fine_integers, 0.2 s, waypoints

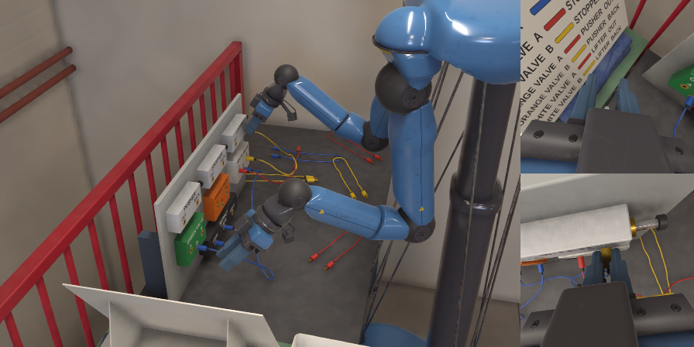R 565 -237 271, 54 1 -84, 1 -100 0, 12. L 430 399 272, 65 35 -67, 47 -88 0, 28. Base. Camera 32 1381 1157, 25 -81 -53, -96 -28 -3
56469,-23744,27125,-30102,-185,-8809,1201,42971,39856,27242,-26228,-6595,-11561,2803,0,0,0

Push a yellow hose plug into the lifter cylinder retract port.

56254,-23787,27130,-30132,-174,-8726,2801,42898,39836,27283,-26223,-6595,-11571,2803,-5,0,-1
